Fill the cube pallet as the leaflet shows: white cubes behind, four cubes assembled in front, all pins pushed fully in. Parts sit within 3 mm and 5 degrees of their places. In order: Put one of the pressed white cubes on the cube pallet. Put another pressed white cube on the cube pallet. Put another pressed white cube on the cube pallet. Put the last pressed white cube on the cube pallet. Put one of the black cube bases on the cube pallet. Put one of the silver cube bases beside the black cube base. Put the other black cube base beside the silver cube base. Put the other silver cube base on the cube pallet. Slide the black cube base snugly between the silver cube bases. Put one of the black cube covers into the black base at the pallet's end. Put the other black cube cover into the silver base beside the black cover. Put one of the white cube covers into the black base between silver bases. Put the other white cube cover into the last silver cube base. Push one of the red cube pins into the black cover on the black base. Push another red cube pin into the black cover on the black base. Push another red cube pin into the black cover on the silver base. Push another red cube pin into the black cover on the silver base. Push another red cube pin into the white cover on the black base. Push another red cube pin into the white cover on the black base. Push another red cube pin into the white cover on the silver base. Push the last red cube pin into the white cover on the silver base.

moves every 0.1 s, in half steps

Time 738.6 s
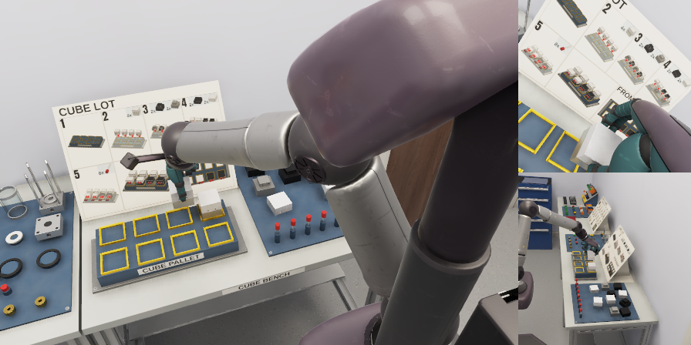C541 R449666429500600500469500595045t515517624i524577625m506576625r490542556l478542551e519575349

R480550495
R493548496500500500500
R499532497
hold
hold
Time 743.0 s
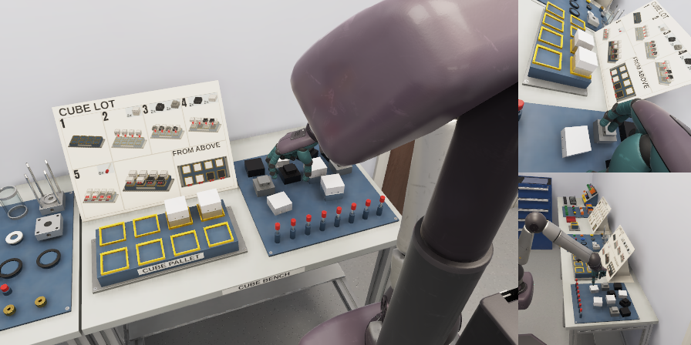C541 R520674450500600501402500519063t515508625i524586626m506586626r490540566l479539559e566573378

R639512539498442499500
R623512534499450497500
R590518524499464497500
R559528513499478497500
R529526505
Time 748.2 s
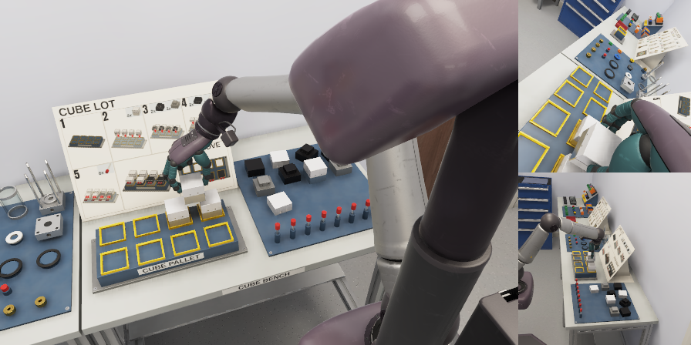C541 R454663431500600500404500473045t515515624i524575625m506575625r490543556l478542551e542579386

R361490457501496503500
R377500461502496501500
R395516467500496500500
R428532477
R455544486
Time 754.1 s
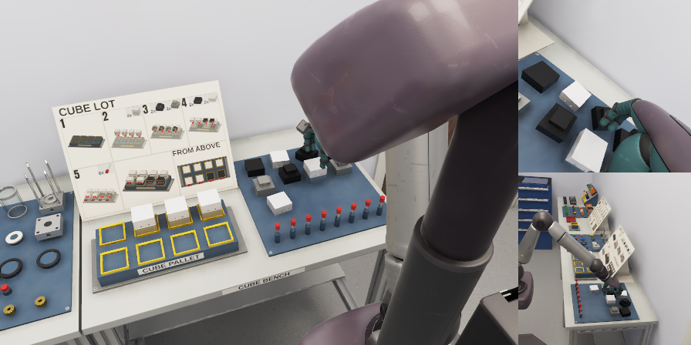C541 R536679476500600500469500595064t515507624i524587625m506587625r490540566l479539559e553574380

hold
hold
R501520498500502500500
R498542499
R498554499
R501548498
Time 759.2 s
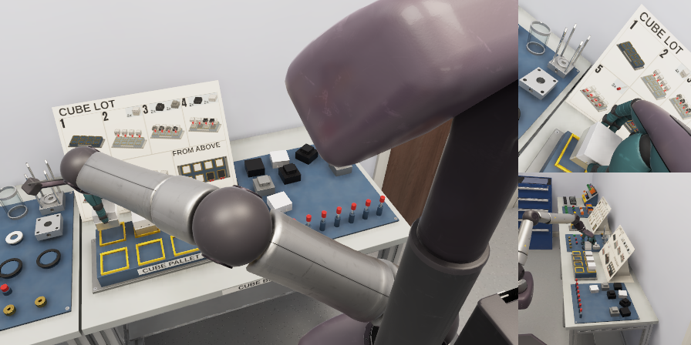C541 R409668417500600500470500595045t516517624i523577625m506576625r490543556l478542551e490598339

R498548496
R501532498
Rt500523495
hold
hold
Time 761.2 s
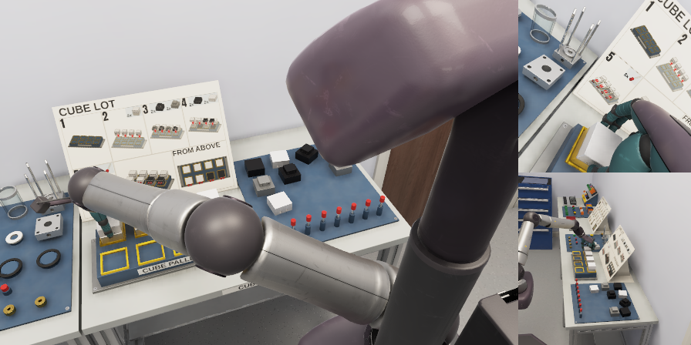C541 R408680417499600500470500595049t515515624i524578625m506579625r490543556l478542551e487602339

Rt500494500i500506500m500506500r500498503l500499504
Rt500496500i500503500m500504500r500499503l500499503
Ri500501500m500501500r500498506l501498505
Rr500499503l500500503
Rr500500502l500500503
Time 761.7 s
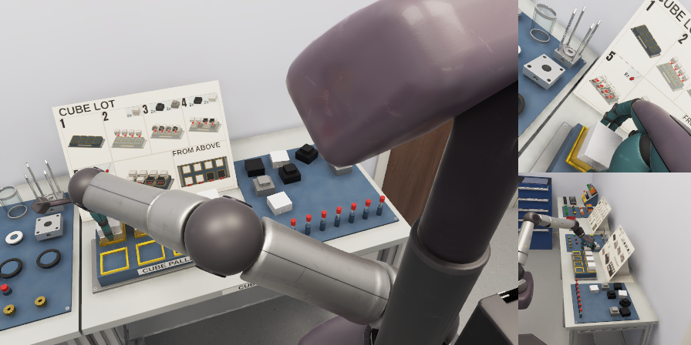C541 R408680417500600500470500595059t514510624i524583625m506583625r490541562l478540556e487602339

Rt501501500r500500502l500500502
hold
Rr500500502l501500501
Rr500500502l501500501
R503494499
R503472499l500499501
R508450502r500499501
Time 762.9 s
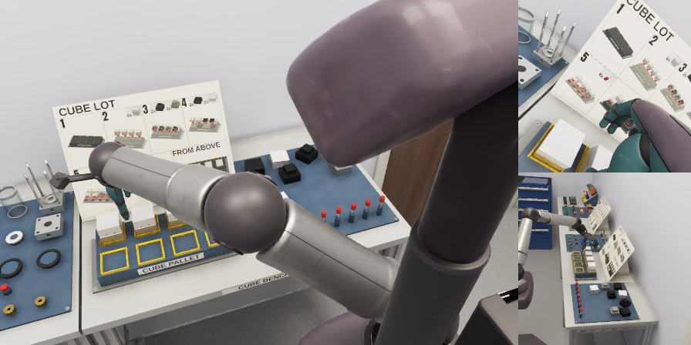C541 R421670424499600500470500595057t515511624i524583625m506583625r490540566l478539559e496592341

R629502565t500501500i500499500m500499500r500500501
R633502570t500505500i500497500m500497500r500500499e550456529
R635504571t500501500i500499500m500499500r500500501
R635504571t500499500
R636502569501498498500t500499500
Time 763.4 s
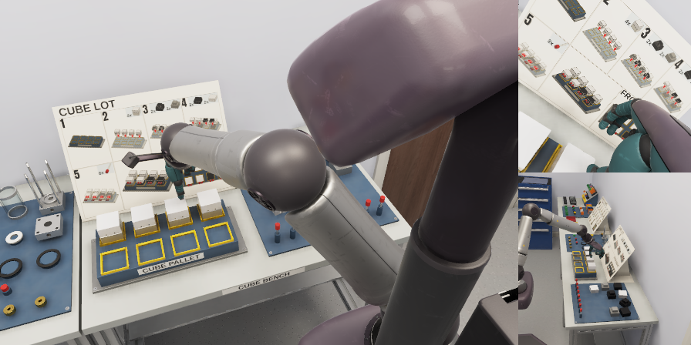C541 R451671440499600500470500595050t515515624i524580625m506580625r490540566l478539559e508581348

R636502569
R636502569t500501500i500499500m500499500
R635504571
R633502570
R634502568t500505500i500497500m500497500r500500499
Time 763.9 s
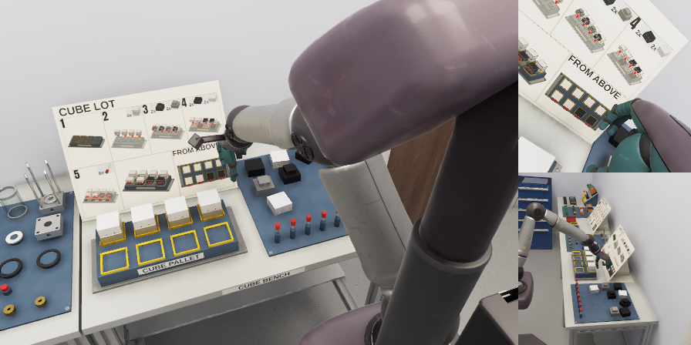C541 R481672456500600500469500595050t515515624i523579625m506580625r490540566l478539559e523575361

R634502568500500500500t499500500i500499500m500499500
R634502568t500505499i500497499m500497499
R629504568t500499500i500499500m500499500
R614508559
R593514547
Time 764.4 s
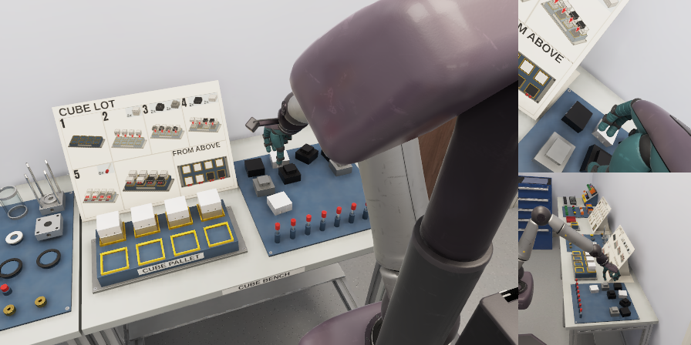C541 R510673471500600500469500595045t515517624i523577625m506577625r490540566l478539559e539573374

R561528531
R534540517
R515532506
hold
hold
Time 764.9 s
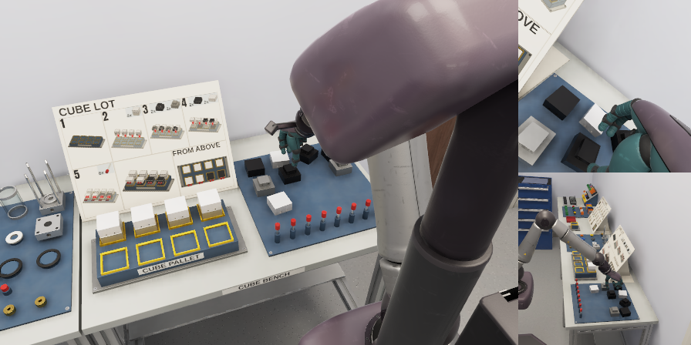C541 R518680476500600500469500595045t515516624i523577625m506577625r490540566l478539559e544576381

hold
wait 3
R501500498
R499500497
hold
hold
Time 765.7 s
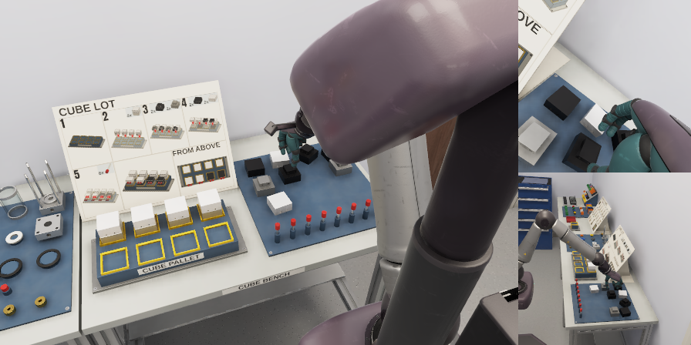C541 R518680476500600500469500595045t515516624i523577625m506577625r490540566l478539559e544576381

hold
R503520499500498500500
R502542501
R502554501
R503548499
R504528498
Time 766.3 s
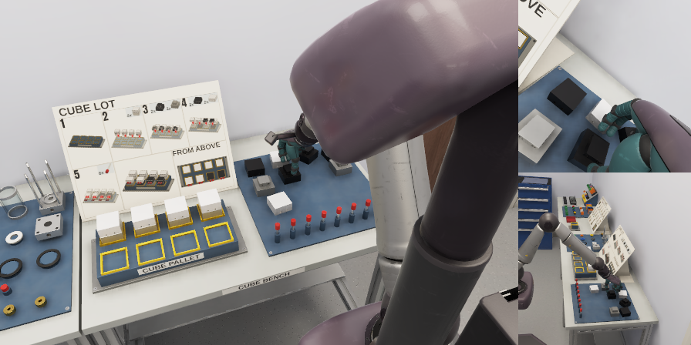C541 R518688476500600500468500595045t515516624i523577625m506577625r490540566l478539559e544579386

R503512499
R501502498
Rt500506500i500494500m500494500
Rt500512500i500488500m500488500
Rt500512500i500489500m500489500
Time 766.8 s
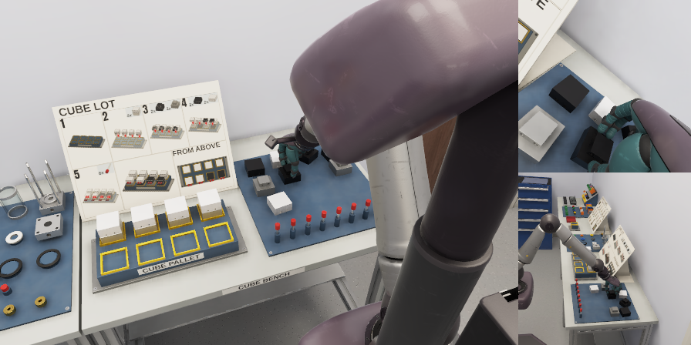C541 R518690476500600500468500595039t515519625i524573626m506573626r490540566l478539559e545579387

Rt500507499i500496499m500497499
Rt501516495i499493497m500493496r500501498l501501498
Rt503527490i498488496m500488494r500500497
Rt503528490i498486496m500487495r500500497l501501497
Rt503528490i498485496m499486495r500500497
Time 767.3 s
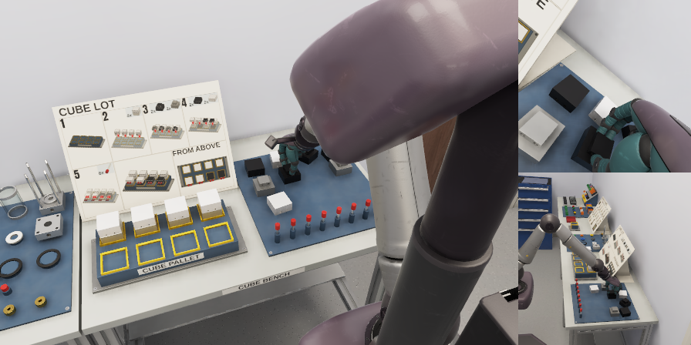C541 R518690476500600500468500595024t515528624i523567625m506567624r490540563l479540557e545579387

Rm499485495r500500497l500500498
Rr500500497l500500498
Rt502527490m500486495l500500498
Rt502526491i499486496m500488495r500501497l500501498
R503494499t502524492i499488497m500489496l500501498
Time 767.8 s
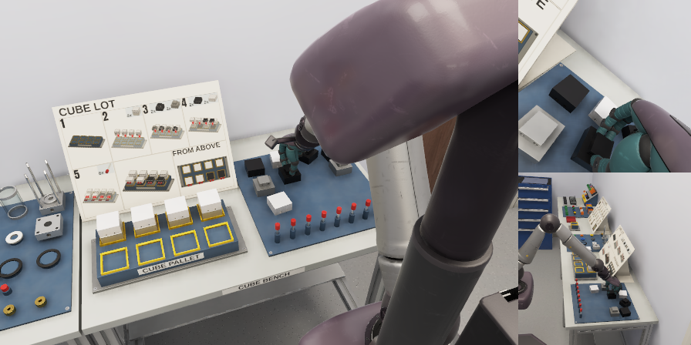C541 R518690476500600500468500595024t515528624i523566625m506566625r490540559l478540553e545579387

R503474499t502523493r500501498l500501498
R500448496t502521493i499489497m500490496r500501498l500501498e492484470
R489426482t501520494i499490497e485474450
R476418465t501519494m500491496r500501499e480468435
R459432444i499491497r499502499e476468426
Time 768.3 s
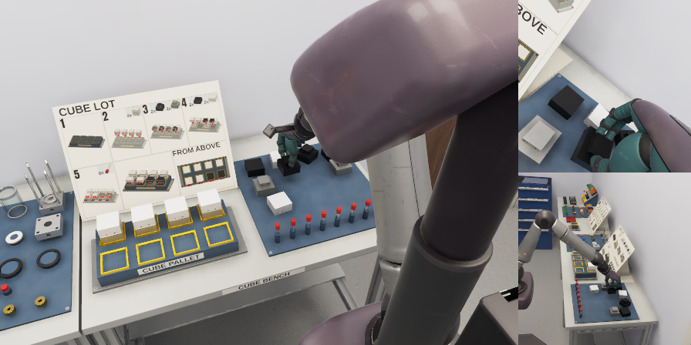C541 R517681475500600500468500595024t515527624i524566625m506567625r490542556l478542551e543575378

R443452423e473472419
R429466403t502520493i498490497m499490496e469476413
R421472392t503523492i498488497m499489496e471478407
R418472386t503526491i498487496m499487495e476480405
R417474385t503528490i498486496e482484407
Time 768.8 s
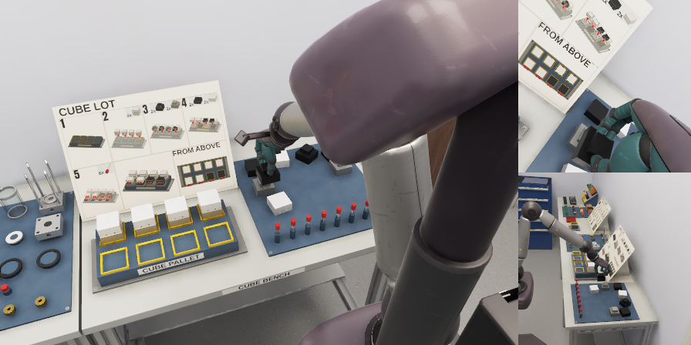C541 R502671455500600500468500595024t515528624i523567625m506567625r489543556l478542551e537569358

R417474385499500502500m500486495e489488411
R416474386m500487495
R417474387t503526491i499486496
R420476391
R432490403t502524492i499488497m499489496
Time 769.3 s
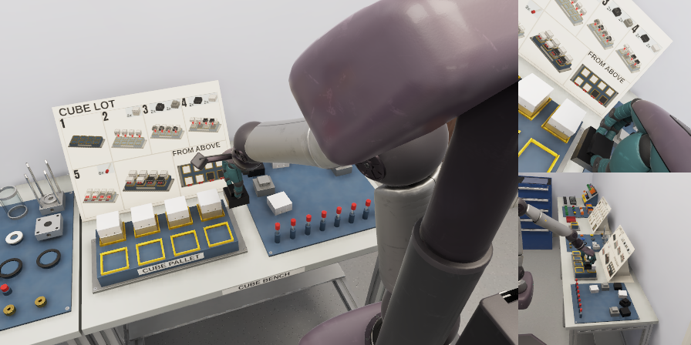C541 R481665427500600500468499595024t515527624i524566625m506566625r489543556l478542551e536567340

R443508419t502523493i498489497
R461530443t502522493i498490497m499490496
R474542464t502520493
R488550481t502520494i499490497m500491497
R496546491
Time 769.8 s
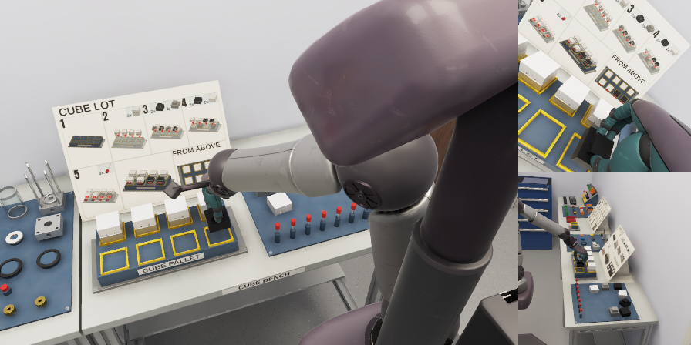C541 R472670415500600500468500595024t515527624i523566625m505566625r489543556l478542551e530569334

R502532497t502523493i499488497m500489496
Rt502524492i499488496
hold
Rt502523493
Ri498489497
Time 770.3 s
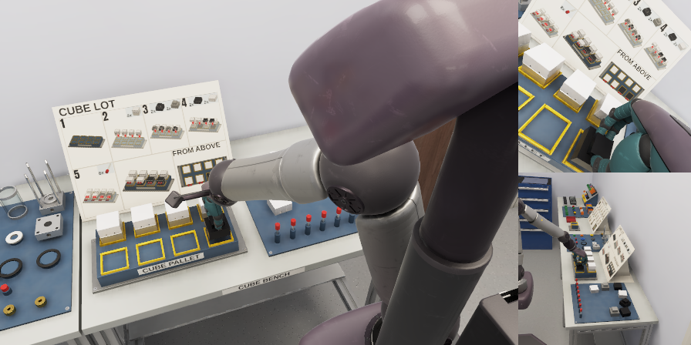C541 R472675415500600500468500595024t515527624i524566625m506567625r489543556l478542551e527570334

hold
hold
R500504500500504500500
R500510500498508499500t502522493i499489497m500490496
R500514500
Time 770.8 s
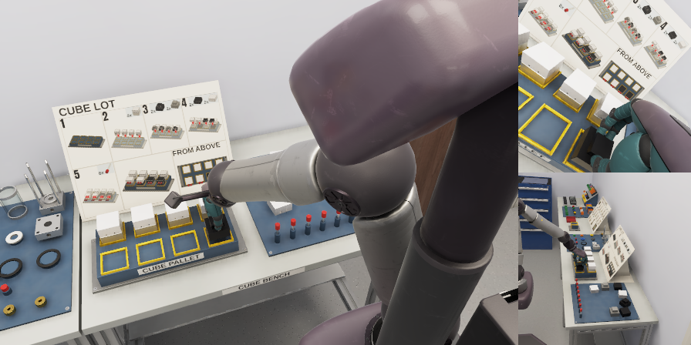C541 R472676415500600500469500595024t515527624i523566625m506567625r489543556l478542551e526571333

R503516499
R503516499t502521493
R503516499t502516495i499492498m500492497
Rt501505499i500497499m500497499
Rt500499500i500501500m500501500
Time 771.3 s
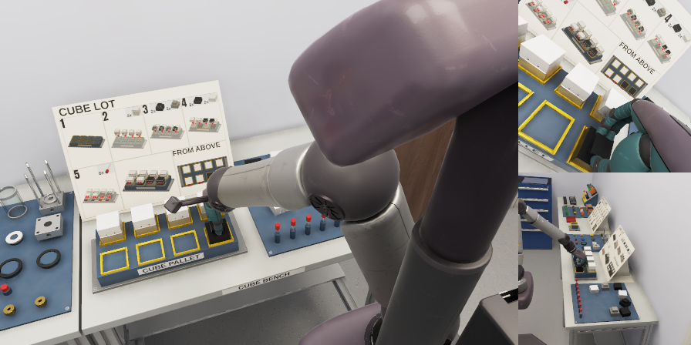C541 R472680415500600499472501596025t515527624i524566625m506567625r489543556l478542551e522572334

Rt500497500i500504500m500503500
Rt500496500i500505500m500505500
R503500499t500494500i500507500m500507500r500498504l501498504
Rt500496500i500504500m500505500l500499503
Ri500501500r500498507l501498505
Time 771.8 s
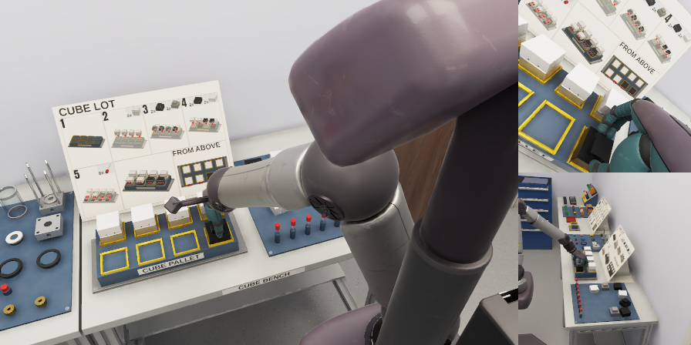C541 R472680415500600499471501596039t515520624i524574625m506574625r490541559l478541553e522572334

Rr500500504l500499503
Rr500500504l500500503
Rl500500502
Rm500501501r500500502
Rl501500501
Rr500499501l501500501
R503496499r500499501
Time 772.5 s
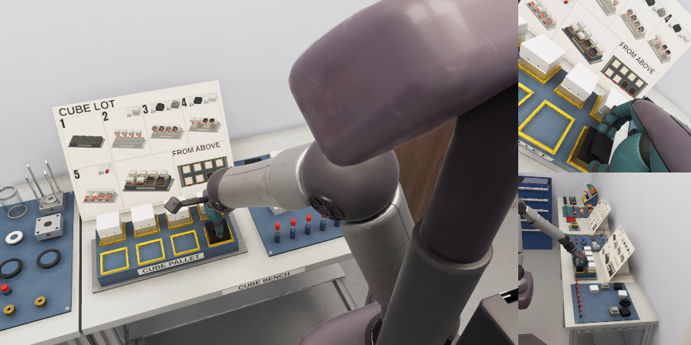C541 R472680415500600499471501596039t515520624i524573625m506574625r490541565l479540558e522572334

R503476499
R506454506i500501500l500499501
R515446525m500500499
R529454547t500499500
R545476574500502500500
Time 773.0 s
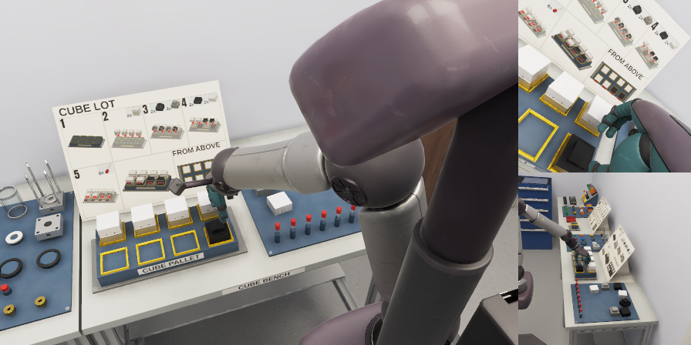C541 R475671420500600499472501596040t515519624i524574625m506575625r490540566l478539560e529569336

R556496595t500498500i500501500m500501500
R567510613502502501500
R571516622502502501500i500502500m500502500
R573516625
R574516624502502501500t500499500i500502500
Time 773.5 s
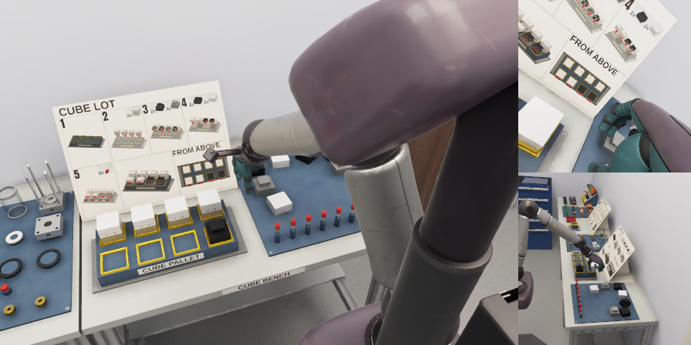C541 R488674443500600499473501596043t515518624i524576625m506576625r490540566l478539560e529570353

R569514612
R559512594502502501500
R541520565
R526526538
R513522517
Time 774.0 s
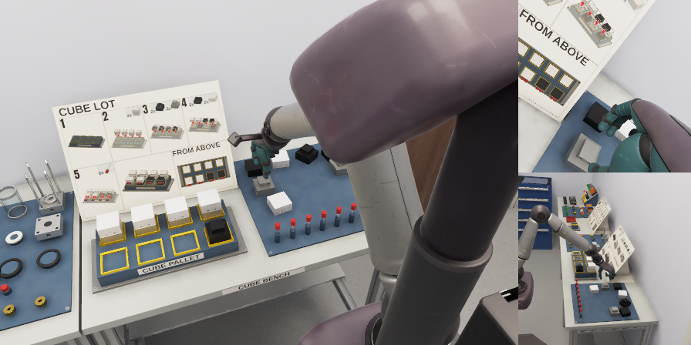C541 R499679463500600500473500596045t514517624i524577625m506577625r490540566l478539560e532574370

hold
hold
hold
R501520498500502500500
R501542498
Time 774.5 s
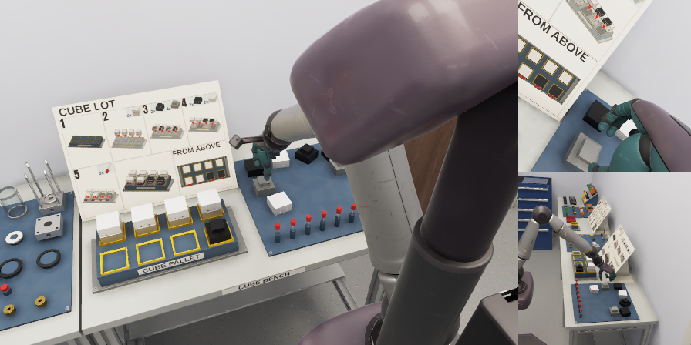C541 R499681464500600500474500597045t514517624i524577625m506577625r490540566l478539560e532575371

R501554498
R503548499
R503530499
hold
hold
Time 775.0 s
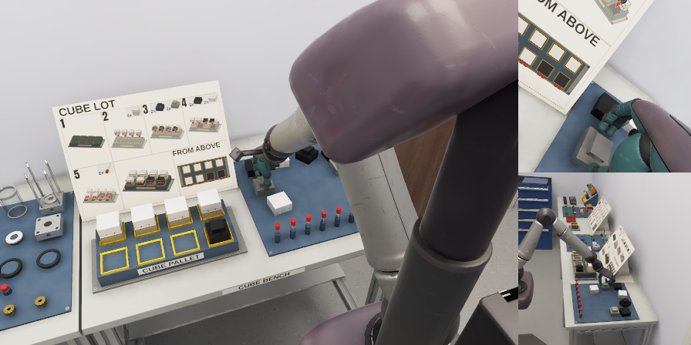C541 R499690464500600500474500597045t514517624i524577625m506577625r490540566l478539560e529578376

Rt501506500i500494500m500495500
Rt501512500i500488500m500489500
Ri500488500m500489500
Rt500506499i500498500m500498500l501501499
Rt501516495i499495498m500495497r500501498l501501498
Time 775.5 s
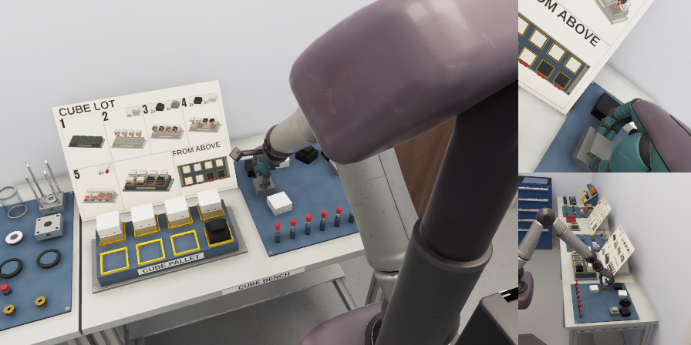C541 R499690464500600500474500597027t515526624i524568625m506569625r490540566l479539559e529578376

Rt502527490i498489496m499489495r500500497l501500497
Rt503527490i498486496m499487495r500500497l501500497
Rt503526491i498484496m499485495r500500497
Rr500500497l500500498
Rt503527490r500500497l500500498
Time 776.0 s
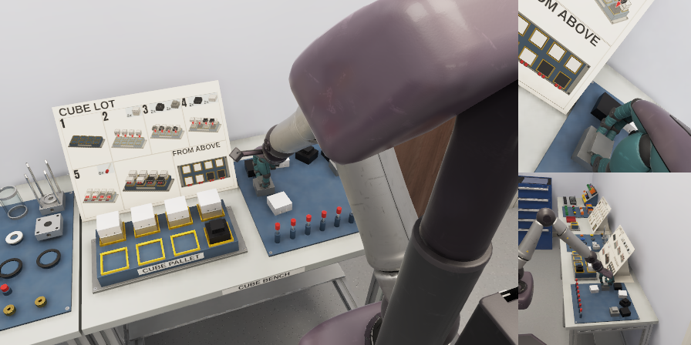C541 R499690464500600500474500597024t515528624i523567625m505567625r490540561l479539555e529578376

Ri499486496m500487495l500500498
Rt502526491r500501497l500501498
R503494499t502525491i499487496m500488495l500501498
R503470499t502524491i498488496r500501498l500501498
R502442497t502523492m500489496r500501498
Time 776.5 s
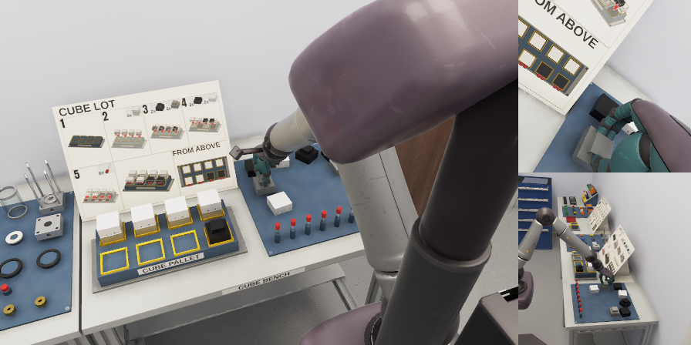C541 R499687464500600500474500597024t515528624i523567625m506567625r490541557l478541552e529577375

R496416491l500501499
R486402480
R468406459r500502499
R448418435500498500500
R428440410
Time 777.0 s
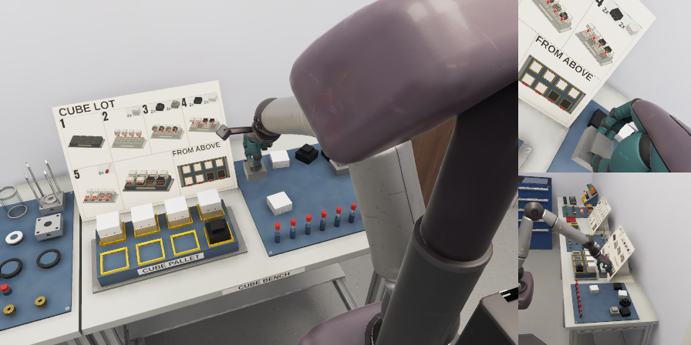C541 R492668455500600500474500596024t515528624i523567625m506567625r490543556l478541551e532571361

R415458395500496500500
R407468386500496500500
R406472383500496500500
R405474380500496500500
R406476383500496500500
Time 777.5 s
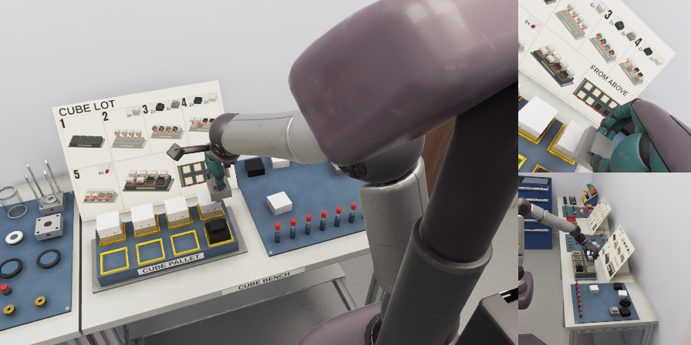C541 R473662432500600500471499596024t515528624i523567625m506567625r490543556l478541551e531568344

R408482387499496502500
R417494396e480508454
R434514418498496499500
R453532441
R473548463
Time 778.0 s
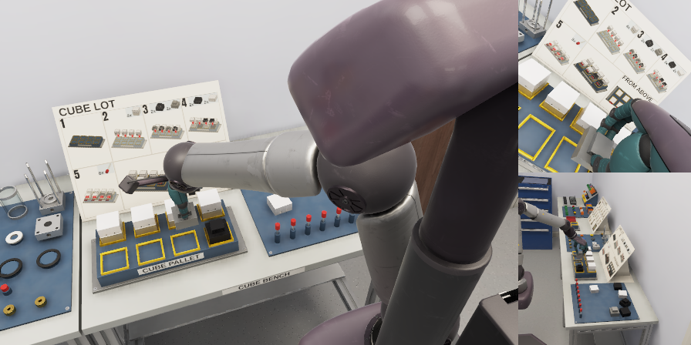C541 R454664410500600500469500595024t515528624i523567625m506567625r490543556l478541551e527570334

R485556478499500502500
R493556489
R499552495
R501534498
R503514499
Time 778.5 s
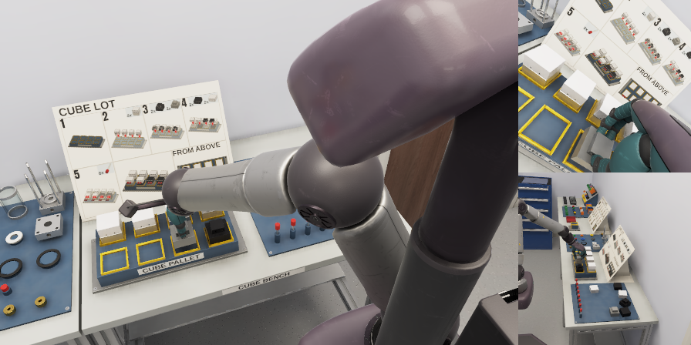C541 R453675408499600500469500595024t515528624i523567625m506567625r490543556l478541551e519574333

hold
hold
hold
R503502499500502500500
R503508499498502499500
R503514499
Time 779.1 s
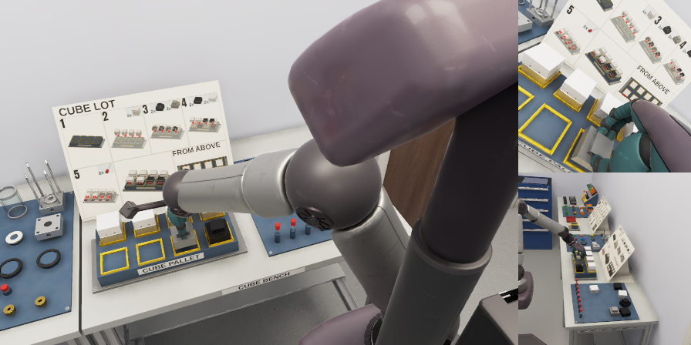C541 R453676408500600499469500595024t515528624i523567625m506567625r490543556l478541551e518574333

R503516499
R503516499
R503514499t501518495i499491498m500491497
R503508499t500506498i500497499m500497499
Rt500499500i500501500m500501500
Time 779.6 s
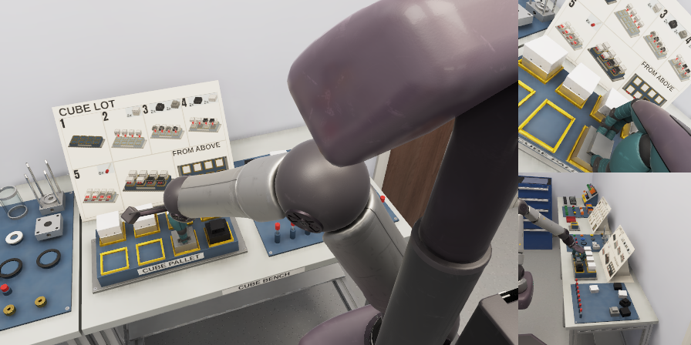C541 R453680408500600499470501595025t515527624i523567625m506567625r490543556l478541551e516576333

Rt500497500i500503500m500503500
Rt500496500i500505500m500505500
Rt500493500i500506500m500506500r500498504l500500503
Rt500495500i500503500m500503500l500499503
Rr500498507l501498506
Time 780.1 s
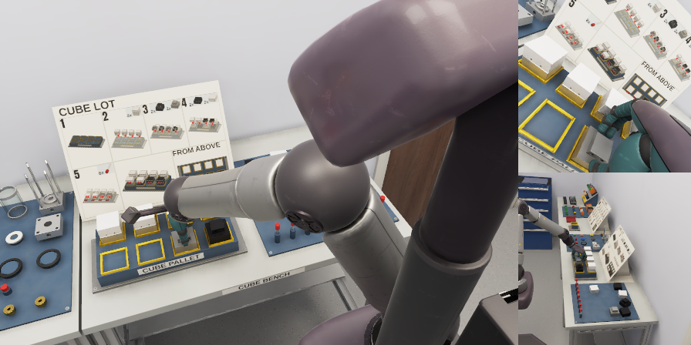C541 R453680408500600499470501595039t515520624i523574625m506574625r490542559l478541553e516576333

Rr500500504l501499503
Rr500500504l500500503
Rl500500502
Rr500500502
hold
Rr500499501l500500501
R503496499
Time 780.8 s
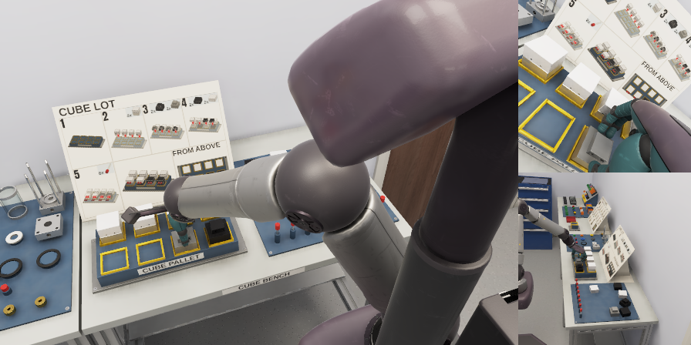C541 R453680408500600499470501595039t515520624i523574625m506574625r490541565l478540559e516576333

R503476499r500499501
R507452504l501499501
R520442521500498500500
R539450541500494500500
R558470564500490500500
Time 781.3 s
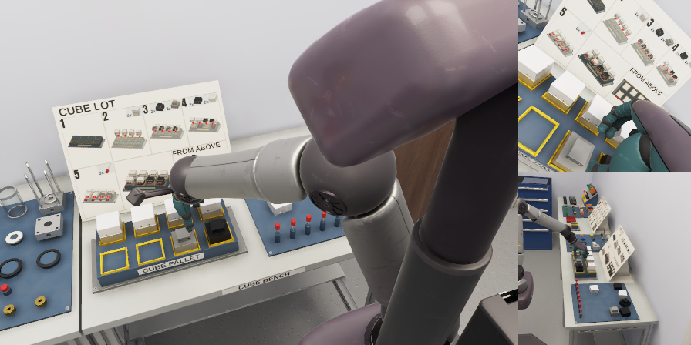C541 R457671413500600499468501595039t515520624i523574625m506574625r490540566l479539560e522572336

R574488580500486500500i500501500m500501500
R585500593500484500500
R592502600502482501500t500499500
R597502604502480501500e543494573
R598502605502480501500i500501500e538498570
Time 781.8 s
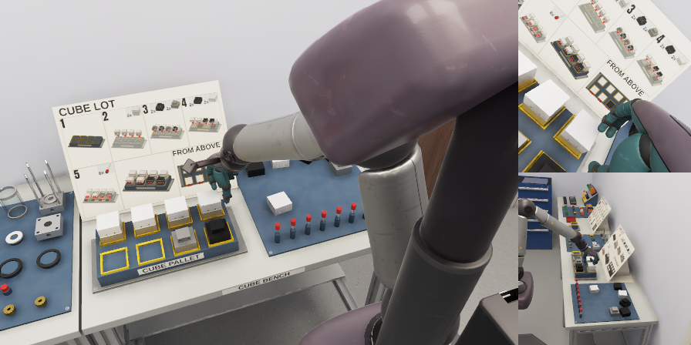C541 R474671432500600499456501590041t515519624i523575625m506575625r490540566l479539560e532569350

R597502607502480501500e532504572
R597502607502482501500t500499500m500501500e537508577
R597502607502480501500e546512584
R599502608502480501500i500501500m500501500
R601502609502480501500
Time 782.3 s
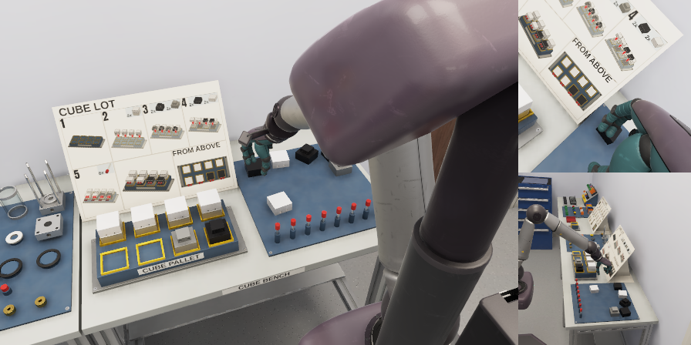C541 R498672460500600499442501581043t515518624i523576625m506576625r490540566l479539560e541571368

R602502607502480501500t500499500m500501500
R602504607502480501500
R602504607502480501500i500501500
R600504606500480500500
R597504604500482500500t500499500
